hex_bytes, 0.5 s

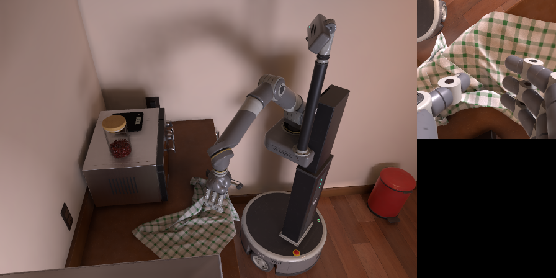R 33 1093 895, -1 100 -1, -53 -2 -85, 45, tips 0 -35 176, 30 33 178, 0 33 178, -30 33 178. Camera 2166, -1 64 77, 100 1 0

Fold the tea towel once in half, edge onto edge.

7CA8998266A37FEA57A648007CB801800839801800833801800839801
